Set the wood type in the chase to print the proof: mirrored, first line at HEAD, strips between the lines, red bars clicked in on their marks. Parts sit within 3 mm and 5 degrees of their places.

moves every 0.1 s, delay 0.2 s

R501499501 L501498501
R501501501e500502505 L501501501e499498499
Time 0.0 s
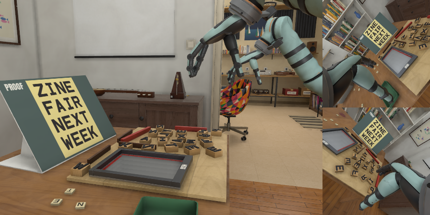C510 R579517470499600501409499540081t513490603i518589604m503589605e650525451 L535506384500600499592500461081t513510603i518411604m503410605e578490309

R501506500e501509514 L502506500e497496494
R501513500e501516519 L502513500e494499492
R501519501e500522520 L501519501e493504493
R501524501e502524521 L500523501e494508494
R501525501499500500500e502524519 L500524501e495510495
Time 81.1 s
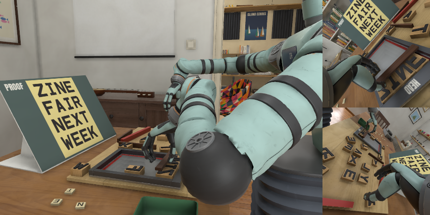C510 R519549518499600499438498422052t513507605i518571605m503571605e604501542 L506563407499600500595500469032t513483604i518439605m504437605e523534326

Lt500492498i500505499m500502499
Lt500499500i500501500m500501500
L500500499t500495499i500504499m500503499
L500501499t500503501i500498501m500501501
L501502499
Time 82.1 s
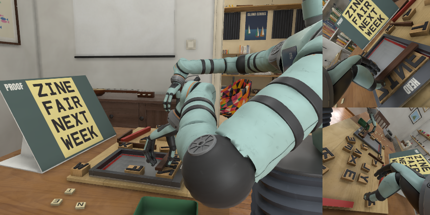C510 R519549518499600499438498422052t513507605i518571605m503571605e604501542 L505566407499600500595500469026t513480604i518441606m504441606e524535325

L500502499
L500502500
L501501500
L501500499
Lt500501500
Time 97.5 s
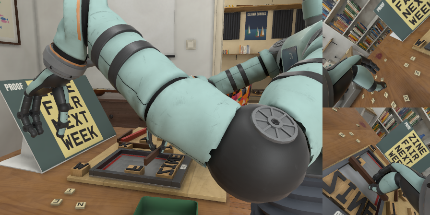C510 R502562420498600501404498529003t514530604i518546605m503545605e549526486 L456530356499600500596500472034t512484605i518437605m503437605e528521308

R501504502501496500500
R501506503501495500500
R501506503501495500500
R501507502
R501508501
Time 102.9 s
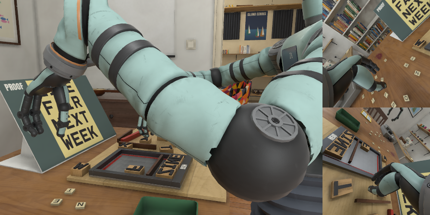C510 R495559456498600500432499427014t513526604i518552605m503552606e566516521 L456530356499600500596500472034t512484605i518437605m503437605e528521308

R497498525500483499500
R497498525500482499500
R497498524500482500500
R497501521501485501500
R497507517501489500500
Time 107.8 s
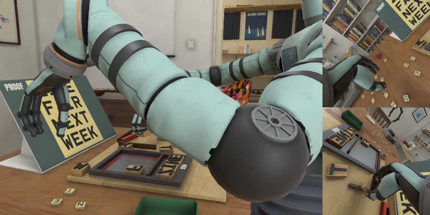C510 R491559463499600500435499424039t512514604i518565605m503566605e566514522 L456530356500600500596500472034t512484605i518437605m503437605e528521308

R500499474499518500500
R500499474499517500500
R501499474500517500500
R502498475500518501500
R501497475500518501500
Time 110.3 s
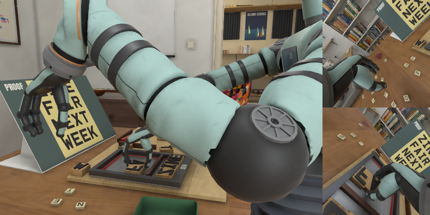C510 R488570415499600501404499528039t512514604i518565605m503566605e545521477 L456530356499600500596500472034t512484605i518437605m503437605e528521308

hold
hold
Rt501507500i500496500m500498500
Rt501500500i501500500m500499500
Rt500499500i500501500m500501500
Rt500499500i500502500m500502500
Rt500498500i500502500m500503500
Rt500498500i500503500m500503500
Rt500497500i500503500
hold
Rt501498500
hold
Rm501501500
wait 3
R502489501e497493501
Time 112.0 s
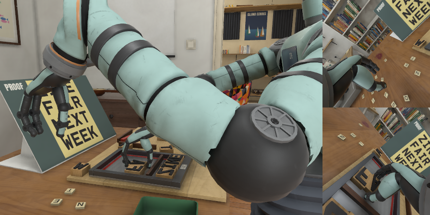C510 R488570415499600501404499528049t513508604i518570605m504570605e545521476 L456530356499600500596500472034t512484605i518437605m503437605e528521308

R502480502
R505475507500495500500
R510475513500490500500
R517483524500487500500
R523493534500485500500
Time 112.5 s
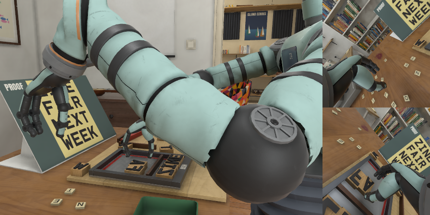C510 R490562417498600501403498523050t513508604i518570605m504571605e544517480 L456530356500600500596500472034t512484605i518437605m503437605e528521308

R526499538500484499500
R526500538500484499500
R526499538500484499500e528496547
R527499538500485499500
R526499538500485499500
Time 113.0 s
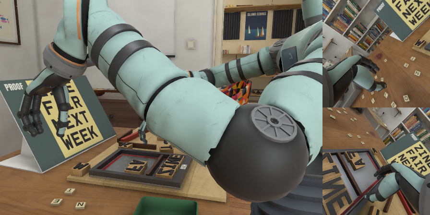C510 R502559435498600500400498494050t513508604i518570605m504571605e553517505 L456530356500600500596500472034t512484605i518437605m503437605e528521308

R525500538500484499500
R525500538500484500500
R526500538500484500500
R526499538500484499500
R525499539500484499500
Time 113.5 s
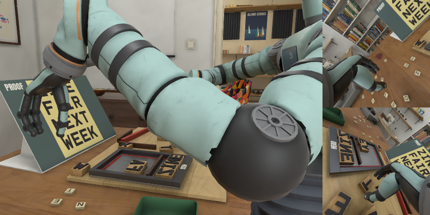C510 R516559456498600500406498465050t513508604i518570605m504571605e573513528 L456530356500600500596500472034t512484605i518437605m503437605e528521308

R525498539500485500500
R526498538500485500500
R527499537500484499500
R526499537500484499500
R525498537500485499500
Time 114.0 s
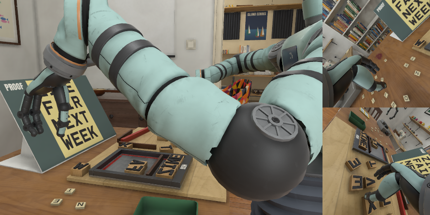C510 R531559477498600499421498438050t513508604i518570605m504571605e598500541 L456530356499600500596500472034t512484605i518437605m503437605e528521308

R524498536500485499500
R523499534500486500500
R521500532500487500500
R518501527500489499500
R515503522500491499500
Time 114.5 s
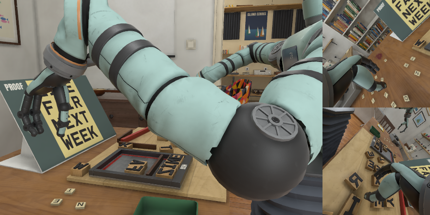C510 R544559496498600499441498419050t513508604i518570605m504571605e616487543 L456530356499600500596500472034t512484605i518437605m503437605e528521308

R511508515
R506512508
R503511503500499500500
R501507501
R501503500
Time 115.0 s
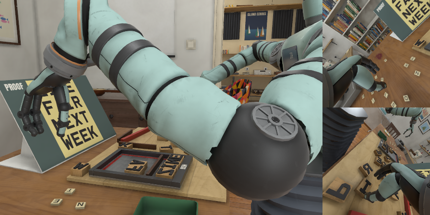C510 R549563505499600498450498413050t513508604i518570605m504571605e621486543 L456530356499600500596500472034t512484605i518437605m503437605e528521308

hold
hold
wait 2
R501504499
R501509499
R501510499
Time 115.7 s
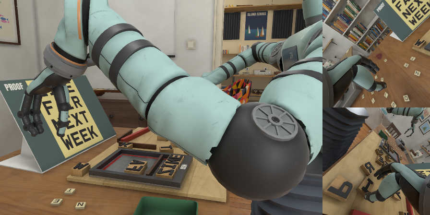C510 R550565505499600499451498413050t513508604i518570605m504571605e620487543 L456530356499600500596500472034t512484605i518437605m503437605e528521308

R501508500501501500500
R501506500
R501505499
hold
hold
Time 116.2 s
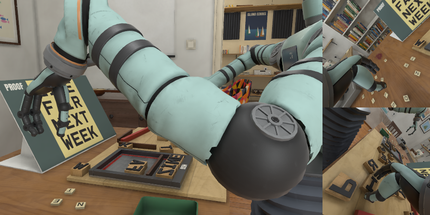C510 R550570505499600499450499413050t513508604i518570605m504571605e619490543 L456530356499600500596500472034t512484605i518437605m503437605e528521308

hold
Rt500506500i500495500m500495500
hold
Ri500495500
Rt500501500i500499500m499500500
Rt500506500i500497500m500499500
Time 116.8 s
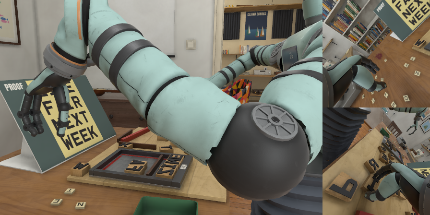C510 R550571505499600499450499413043t513511604i518567605m504567605e619491543 L456530356499600500596500472034t512484605i518437605m503437605e528521308

R501499500t501511499i500493500m500497500
Rt501514498i500491499m500496499
hold
Rt501514498i499490498m500494499
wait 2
R501490500
R501480500500501500500
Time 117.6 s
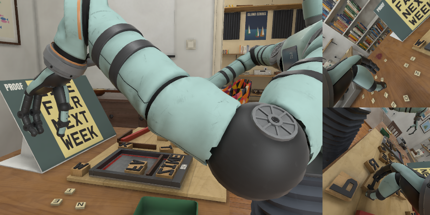C510 R550571505499600499450499413039t513514605i517565605m503566605e619491543 L456530356499600500596500472034t512484605i518437605m503437605e528521308

R498473496500505500500
R494471491500510500500
R486480479500514500500
R478492468500516500500
R474497463499517500500
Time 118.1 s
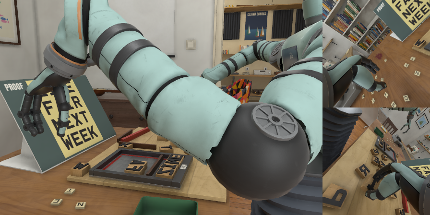C510 R547560502499600500441499419039t513513605i517565605m503565605e621485543 L456530356499600500596500472034t512484605i518437605m503437605e528521308

R474498461499517501500e466519500
R474498460500517501500
R473497461500517501500
R473498462500517501500
R473499462500517501500
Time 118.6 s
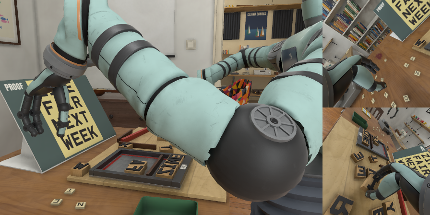C510 R532559481500600499418500442039t513513605i517565605m503565605e605494543 L456530356499600500596500472034t512484605i518437605m503437605e528522308

R473499462501517501500
R474499462501517501500
R475499462500517501500
R475499462500517501500
R475499462501517501500
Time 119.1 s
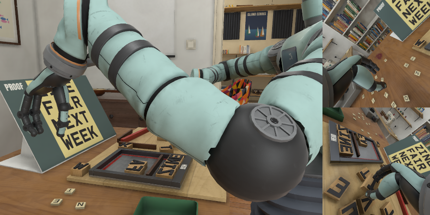C510 R517559460499600500404499472039t513513605i517565605m503565605e580508533 L456530356499600500596500472034t512484605i518437605m503437605e528521308

R474499462501517501500
R474499463500517501500t500515497i501491499m500496499
R475499464500516500500
R477499466501515500500
R479500469501514501500
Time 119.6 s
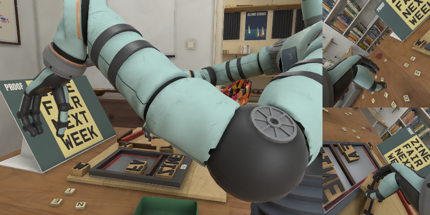C510 R501559439499600500400499505039t513514605i518565605m503565605e556515511 L456530356499600500596500472034t512484605i518437605m503437605e528521308

R484505476500513501500
R490512483500510501500
R495516491500506501500
R499517497
R502514500
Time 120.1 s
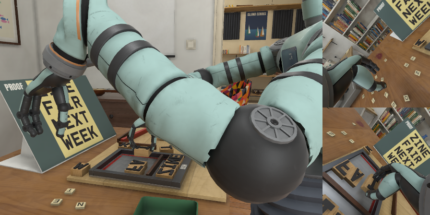C510 R491563425499600501404498528039t512514604i519565605m503566605e546516490 L456530356500600500596500472034t512484605i518437605m503437605e528521308

R502510501500500500500
R501505500
R501501499
R502499498
R501499498
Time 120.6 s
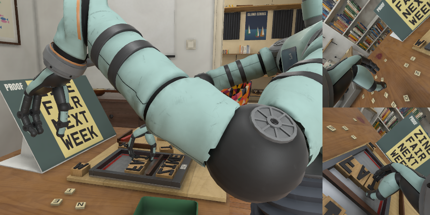C510 R491569425499600501404498529039t512514604i519565605m503566605e546520487 L456530356499600500596500472034t512484605i518437605m503437605e528521308

hold
Rt502514498i499491499m500495499
hold
hold
hold
hold
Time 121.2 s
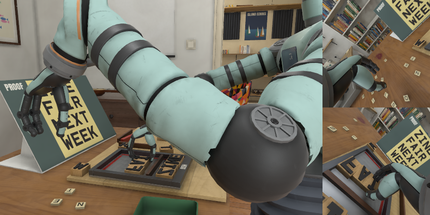C510 R491569424499600501404498529039t512514604i518565605m503566605e546521486 L456530356499600500596500472034t512484605i518437605m503437605e528521308

Rt501507499i500495499m500497499
Rt499500500i500499500m500499500
Rt500499500i500501500m500501500
Rt500499500i500502500m500502500
Rt500498500i500503500m500503500
Rt500498500i500503500m500503500
Rt500496500i500504500m500503500
Rt501497500
Ri500501500
hold
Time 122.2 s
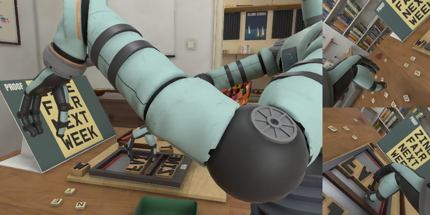C510 R491570424499600501404498529048t512509604i518570605m503570605e546521486 L456530356500600500596500472034t512484605i518437605m503437605e528521308

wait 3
R502498501 L502497501
R502492500e506503496 L502490501e502478493
R502482500500500501500e515507492 L502481501e505455486
R503476500e520506488 L503474500500500501500e507448488
R503476501e522507485 L504474500e506453492
R501479501e523508481 L502478501e504460496
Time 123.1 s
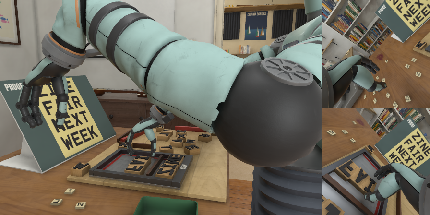C510 R491564424498600501404498529050t512508604i518571605m503571605e549522485 L456524356499600499596500472034t512484605i518437605m503437605e529511304

R500487501e524510477 L499486501e503468499
R500496501500500500500e522518475 L499495501500500499500e501479500
R501501500e514517483 L500500500
hold
R501498501
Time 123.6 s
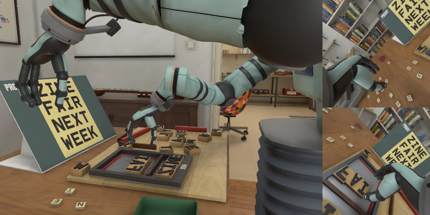C510 R491557424499600500404499529050t512508604i518570605m503571605e562528474 L457517356500600499596500472034t512484605i518437605m503437605e532490301

hold
hold
R507498505
R512498512
R517499519500502500500
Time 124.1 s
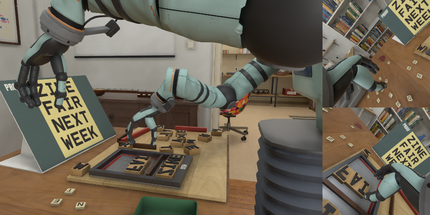C510 R491557424498600501404498529050t512508604i518570605m503571605e563530473 L456517356500600500596500472034t512484605i518437605m503437605e532490301

R522499524500504500500e511507522
R527499529500506500500e514507527
R530499532500506499500
R530498533501506499500e529519514
R530499534501507499500
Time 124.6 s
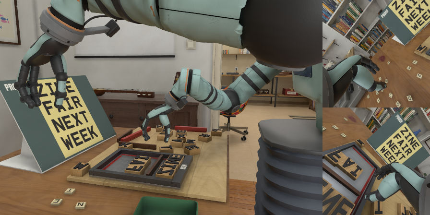C510 R503558437498600500406498535050t513508604i518570605m503571605e571535483 L456517356500600500596500472034t512484605i518437605m503437605e532490301

R530501534500507499500
R530502534501507500500
R531501534501507500500e530509517
R531501533500507499500
R530501533500507499500
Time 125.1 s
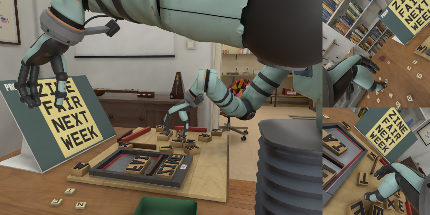C510 R519558455498600501411498546050t513508604i518570605m503571605e588545492 L456517356500600500596500472034t512484605i518437605m503437605e532490301

R530500534501507499500e531502518
R529500533501507499500
R529500532501506500500
R528500530500506500500
R526500527500506499500e529494516
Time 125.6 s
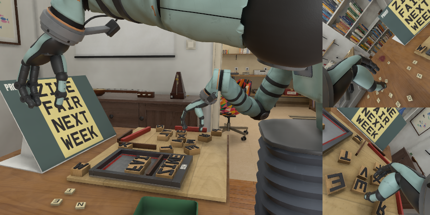C510 R535559474499600501418498557050t513508604i518570605m503571605e607547502 L456517356500600500596500472034t512484605i518437605m503437605e532490301

R523501524501505499500
R519502521501504500500
R513506515500503500500
R508511508
R504511504
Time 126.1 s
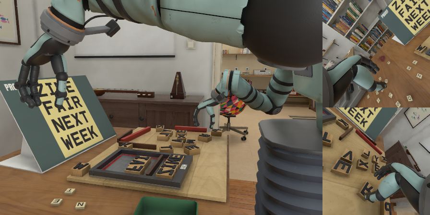C510 R547560487498600501424498564050t513508604i518570605m503571605e624543511 L456517356500600500596500472034t512484605i518437605m503437605e532490301

R502509501
R501505500
hold
hold
hold
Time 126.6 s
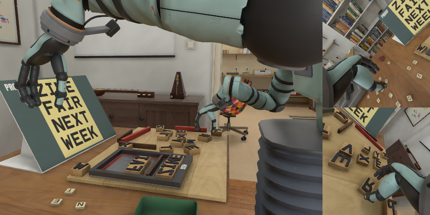C510 R549565489499600501424499565050t513508604i518570605m503571605e628541514 L456517356500600500596500472034t512484605i518437605m503437605e532490301

hold
R501504499
R500509499
R500510500
R501509500
R501507500e500497504
R501505500
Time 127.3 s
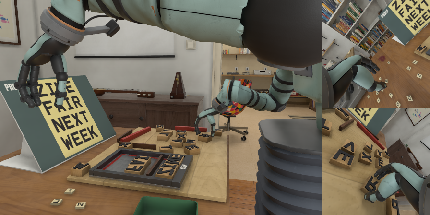C510 R548569488499600501424499565050t513508604i518570605m503571605e629541514 L456517356500600499596500472034t512484605i518437605m503437605e532490301

hold
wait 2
Rt500505500i500495500m500495500
hold
Rt500505500i500495500m500495500
Rt500501500i500499500m501500500
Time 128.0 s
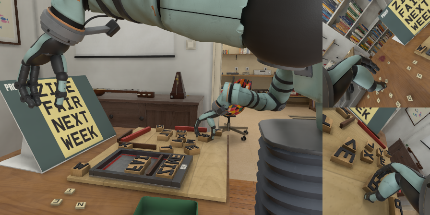C510 R548571488499600501424499565049t513508604i518570605m503570605e629540515 L456517356500600499596500472034t512484605i518437605m503437605e532490301

Rt500505500i500497500m500499500
Rt501511499i500494499m500497500
Rt501514498i500491499m500496499
hold
Rt501514498i499490499m500494499
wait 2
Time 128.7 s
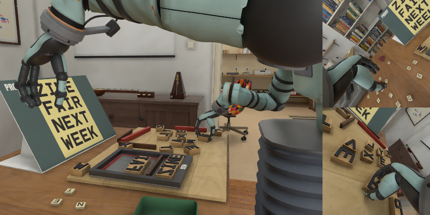C510 R548571488499600501424499565040t513514604i518565605m504566605e629540515 L456517356500600499596500472034t512484605i518437605m503437605e532490301

R501490500i500490498
R501480500500499500500
R498473498500497500500
R493471493500496500500
R483479482500495500500e469510488
